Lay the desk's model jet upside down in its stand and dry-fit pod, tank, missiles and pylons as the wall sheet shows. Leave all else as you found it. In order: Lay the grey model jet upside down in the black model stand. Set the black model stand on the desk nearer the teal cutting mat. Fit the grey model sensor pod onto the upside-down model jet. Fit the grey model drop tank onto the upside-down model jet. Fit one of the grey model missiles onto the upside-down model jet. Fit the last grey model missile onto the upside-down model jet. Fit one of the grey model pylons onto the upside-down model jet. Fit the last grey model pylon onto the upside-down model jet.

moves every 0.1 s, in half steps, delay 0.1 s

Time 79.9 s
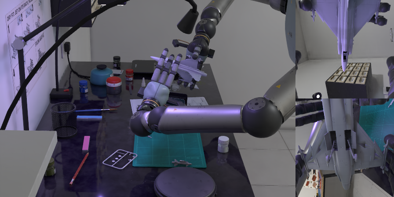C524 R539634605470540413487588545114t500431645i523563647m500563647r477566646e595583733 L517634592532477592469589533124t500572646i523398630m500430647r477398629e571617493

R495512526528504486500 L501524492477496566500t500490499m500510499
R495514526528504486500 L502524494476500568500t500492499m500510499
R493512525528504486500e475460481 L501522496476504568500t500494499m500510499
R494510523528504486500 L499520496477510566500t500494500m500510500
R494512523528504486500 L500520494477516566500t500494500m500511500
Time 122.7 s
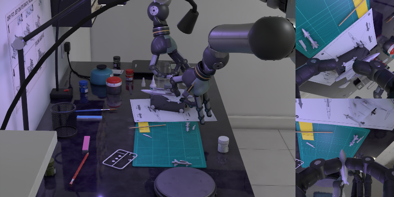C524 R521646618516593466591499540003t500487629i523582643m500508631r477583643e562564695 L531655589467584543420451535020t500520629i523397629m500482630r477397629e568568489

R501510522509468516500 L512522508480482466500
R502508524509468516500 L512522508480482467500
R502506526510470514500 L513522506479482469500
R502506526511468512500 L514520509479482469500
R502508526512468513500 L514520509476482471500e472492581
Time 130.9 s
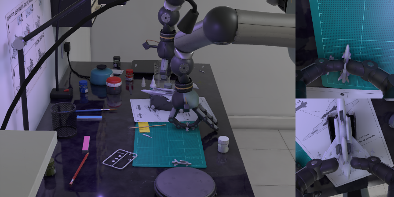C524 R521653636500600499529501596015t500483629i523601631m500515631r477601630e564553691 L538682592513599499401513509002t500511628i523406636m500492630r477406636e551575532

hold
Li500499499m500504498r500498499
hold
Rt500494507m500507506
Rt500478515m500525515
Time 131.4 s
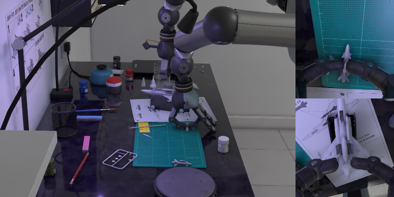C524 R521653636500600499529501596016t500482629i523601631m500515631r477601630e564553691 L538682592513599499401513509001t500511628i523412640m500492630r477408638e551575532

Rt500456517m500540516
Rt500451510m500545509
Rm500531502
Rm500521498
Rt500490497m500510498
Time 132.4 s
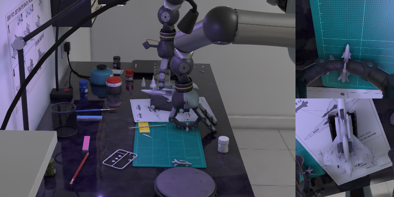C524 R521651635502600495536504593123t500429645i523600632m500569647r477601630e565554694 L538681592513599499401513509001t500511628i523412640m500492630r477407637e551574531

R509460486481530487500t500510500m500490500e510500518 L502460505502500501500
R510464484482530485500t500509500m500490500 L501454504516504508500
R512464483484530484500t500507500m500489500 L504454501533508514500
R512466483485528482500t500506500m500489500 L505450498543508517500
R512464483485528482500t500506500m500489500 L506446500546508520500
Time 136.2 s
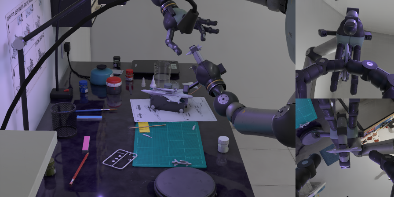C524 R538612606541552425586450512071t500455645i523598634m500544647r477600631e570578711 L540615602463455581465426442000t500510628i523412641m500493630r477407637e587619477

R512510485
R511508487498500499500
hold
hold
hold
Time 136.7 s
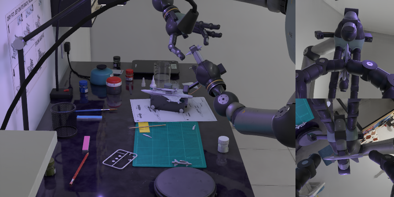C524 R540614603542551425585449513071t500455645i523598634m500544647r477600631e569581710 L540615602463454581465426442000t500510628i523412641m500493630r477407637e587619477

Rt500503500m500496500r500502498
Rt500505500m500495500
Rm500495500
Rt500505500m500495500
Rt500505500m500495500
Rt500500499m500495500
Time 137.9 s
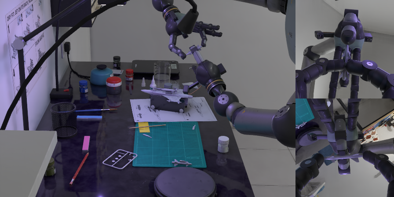C524 R540614604542551425585449513057t500460645i523599632m500534647r477597634e569581710 L540615602463454581465426442000t500510628i523412641m500493630r477407637e587619477

Ri500495504m500495499r500501499
Ri500497503 Lt500499499i500498499m500502499
Ri500496503 Lt500500499i500499500m500501500
Ri500497502r500498501 Lt500501500m500499500
Rr500497502 Lt500501500
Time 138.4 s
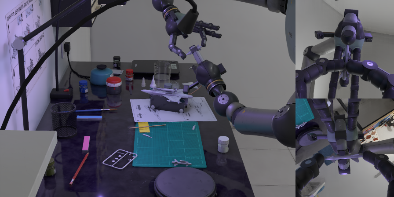C524 R540614604542551425585449513057t500460645i523593637m500534647r477597634e569581710 L540615602463455581465426442000t500511628i523412641m500493630r477407637e587619477

Rm500496499r500496503 Lt500502500m500498500
Li500499499m500498500
Lt500505500i500497498m500494500r500499499
Lt500508500i500491493m500491500r500495496
Li500491494r500493494
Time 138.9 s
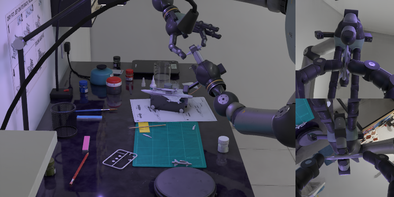C524 R540614604542551425585449513057t500460645i523593637m500534646r477593637e569581710 L540615602463455581465426442011t500515628i523412641m500487630r477406636e587619477

Li500488491r500493494
Li500490492r500495495
Li500495496
L503500497t500500501i500496497r500498498
L505502493i500496496
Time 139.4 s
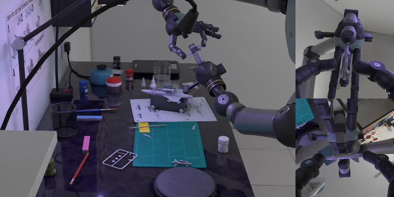C524 R540614604542551425585449513057t500460645i523593637m500534646r477593637e569581710 L540615602463454581465426442020t500520628i523402633m500482630r477399630e588619477

L513510481i500496496
L521520465i500497497r500499500
L519520464
L510510482
hold
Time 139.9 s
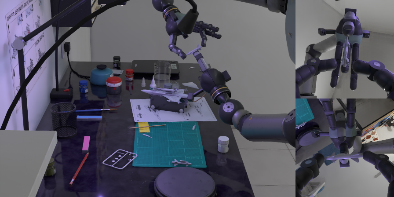C524 R540614603542551425585449513057t500460645i523593637m500534646r477593637e569581710 L544619596463455581465426442020t500520629i523398629m500482630r477397629e593618473

R502500501
L502498501
hold
hold
L504498499
hold
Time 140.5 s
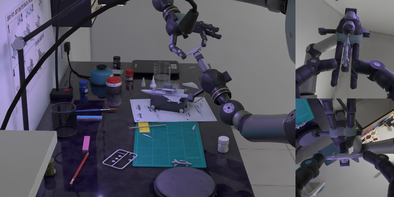C524 R540614603542551425585449513057t500460645i523593637m500534646r477593637e569581710 L544619596463454581465426442020t500520629i523398629m500482630r477397629e593618473

L502498501
hold
hold
R497512509511500504500 L497514478490508473500
R490524518521502507500 L492528455480516447500
R490526516524502510500 L493534442476516435500
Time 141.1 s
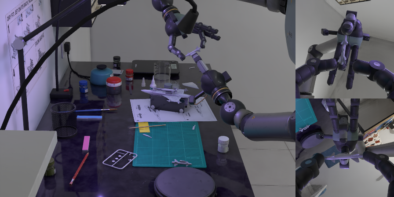C524 R538617606540557429586450509057t500460645i523593637m500534646r477593637e568578709 L542623591460468586448431450020t500520629i523398629m500482630r477397629e598611466

R493530514526502511500 L491534446477512433500
R490532518526502509500 L490534450477508433500
R488532521526502509500e490466475 L487536451477504433500
R491530520526502509500 L487536451477500433500
R491528520524502510500 L490534450475496432500
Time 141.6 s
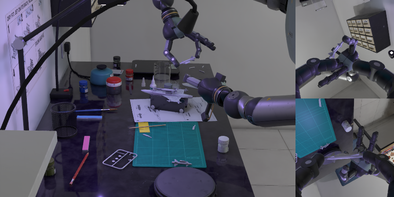C524 R535626611533576444591458496057t500460645i523593637m500534646r477593637e566570705 L539634577459513590412469465020t500520629i523398629m500482630r477397629e613594456

R490528522524502510500e493466477 L490534450474488434500
R488528521526502511500e495458477 L487534451474482436500
R487528519526504511500e492468474 L489532454473478438500
R487530519524504510500e491474471 L489534452473476438500
R486530521524504510500e493468470 L488536449470470439500e455476514
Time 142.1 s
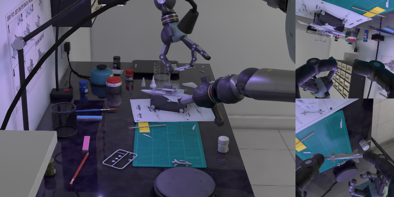C524 R531635616524590463594469485057t500460645i523593637m500534646r477593637e565562699 L536645562466556576414515451020t500520629i523398629m500482630r477397629e613587456

R486528521524502510500e492472468 L489536452469468443500e442476520
R489528519524502510500 L488538456468464446500e429478526
R489530519525504513500 L487540459467460448500
R489530519523504512500e490484467 L489538460465458454500
R491530520524504510500e492476461 L493538459464456458500
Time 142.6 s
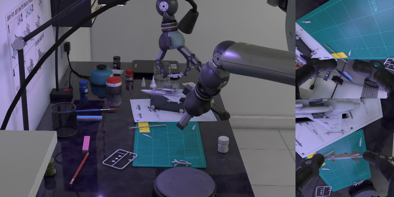C524 R527644622513598484596483477057t500460645i523593637m500534646r477593637e563556691 L532656549481587545451531419020t500520629i523398629m500482630r477397629e596582463

R491530520523504512500e490482461 L491540459463452462500
R490532518523502512500 L490542461461452465500
R490538516520502509500 L490542467462458470500e420472565
R492542512514502507500 L490544473467464478500e431466565
R497544508507502505500 L493544483481480489500e457482544
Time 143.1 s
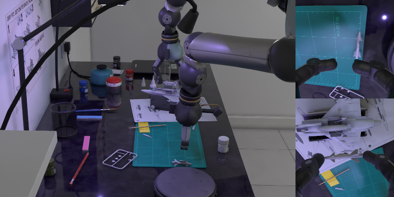C524 R523654627505600503596496472057t500460645i523593637m500534646r477593637e560555682 L529668537498600509496509400020t500520629i523398629m500482630r477397629e577576477

R503540503 L500544494493494495500e478504522
R506526502 L503530499e487510512
hold
hold
hold
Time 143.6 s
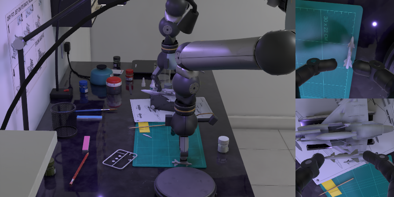C524 R523660627504600504596498472057t500460645i523593637m500534646r477593637e558558682 L529674536500600506499506400020t500520629i523398629m500482630r477397629e574576480

hold
hold
L501498503
hold
R501498503 L501498503
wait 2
R503504499
R503510497503500499500
R503512497
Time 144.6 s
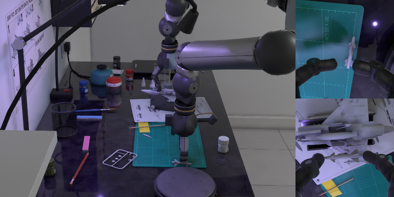C524 R523661627504600504596497472057t500460645i523593637m500534646r477593637e558559681 L529674536500600506499506400020t500520629i523398629m500482630r477397629e574576480

R503508499502500501500
R501504503
hold
hold
R502498501
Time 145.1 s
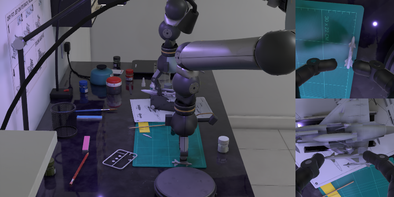C524 R523663627504600505596498472057t500460645i523593637m500534646r477593637e557559680 L529674536500600506499506400020t500520629i523398629m500482630r477397629e574576480

hold
R504502501
R505506504
R505506504498500499500
R503506503
R502504501
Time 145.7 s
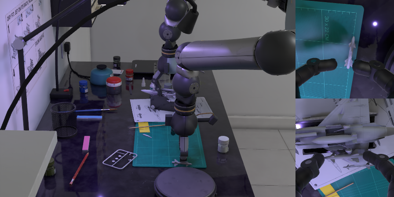C524 R524664627504600504596497472057t500460645i523593637m500534646r477593637e557560681 L529674536500600506499506400020t500520629i523398629m500482630r477397629e574576480

R503502499
R504502499
hold
hold
R502498501
R502498501500498500500t500503500m500497500 L502500501t500498500m500502500
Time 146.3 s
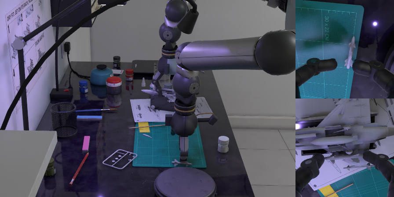C524 R524664627504600504596497472057t500460645i523593637m500534646r477593637e557561680 L529674536500600506499506400020t500520629i523398629m500482630r477397629e574576480

R502498501t500501500m500499500 L503506499499502502500t500499500m500501500
R502498501t500499500m500501500 L501512496499504502500t500497499i500503502m500504499r500502502
L502520494500508500500t500499500i500499500m500501500r500501500
R500498500t500499500m500501500 L502526494500508500500
R500494500t500498500m500501500 L501526496t500498499i500502502m500503499r500501501
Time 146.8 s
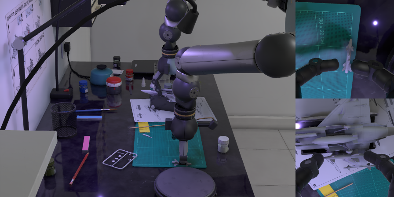C524 R524664626504600505596497473059t500459645i523593637m500536646r477593637e557560680 L529679535500600506495506400016t500518629i523398629m500485630r477400632e574578480

R502488501t500496500m500503500 L503522499t500501500i500499500m500500501r500497497
R503476503t500496500i500501499m500505500r500501499 L502510501t500498499i500501501m500503499r500497497
R501464503t500498500i500505496m500506500r500505496 Lt500498499i500505504m500504498r500501500
R500448500i500507494m500504500r500507494 L503502497500500500500i500507505m500504498r500503502
R503442499i500507495r500507494 Lt500500501i500496496m500498501r500495495
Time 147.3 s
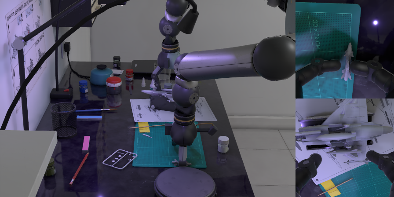C524 R524656627504600504596497473068t500456645i523596634m500541646r477597634e559556681 L529682535500600505494505400009t500515628i523405635m500489629r477405636e573580481

R504460501i500505496r500505496 Li500491492m500497502r500490492
Ri500503498r500504497
Lt500501501r500493494
Ri500501499 Li500496496r500497497
R502498501 Lt500501501r500499499
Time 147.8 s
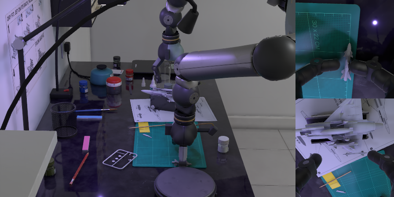C524 R524652627504600504596497473068t500456645i523602629m500542646r477603629e560554682 L529682535500600505494505400012t500516629i523399631m500486630r477397629e573580481

hold
Ri500503497
hold
Lt500501500
hold
Lt500496499i500497498m500503500
Lt500495499m500505500
L503502499
Lt500496500m500505500
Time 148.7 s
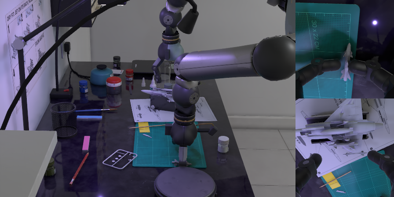C524 R524651627504600505596497473068t500456645i523601631m500542646r477603629e560554682 L529682535500600505494505400006t500513629i523398630m500489631r477397629e573580481

Lt500497500m500505500
Lt500496500m500505500
Lt500500499i500501501m500502498r500501501
Lt500499498i500506505m500504497r500505504
Lr500506505
Lt500497499i500506505m500505498r500506505
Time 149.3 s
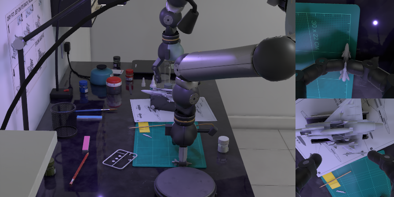C524 R524652627504600505596497473068t500456645i523601631m500542646r477603629e560554682 L529682535500600505494505400000t500511628i523402633m500492630r477401632e573580481

Li500506505r500506505
R503490499497502497500t500499500m500502500 L503494499i500506505r500506505
R507474498490502492500 L502488501i500506504r500506504
R509462499486502491500 L501476503i500502501r500503502
R508462501484502490500e514484520 L502460505
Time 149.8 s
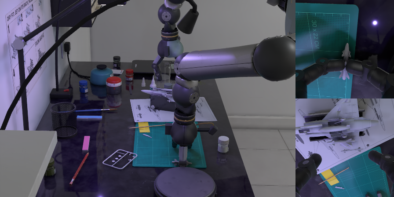C524 R525647626509600498595491472070t500455645i523601631m500543646r477603629e561553685 L529680535500600505494505400000t500510629i523410639m500493630r477409639e574579480

R511462500484502490500e517476517 L504452514506508506500t500497498i500503501r500503502
R511462498484504490500e517478517 L507450528518518515500
R512462496484504490500 L510450539528526523500i500505503m500504498
R510464495484502490500 L514452545534530525500
R510464497484502490500 L516452552535532527500
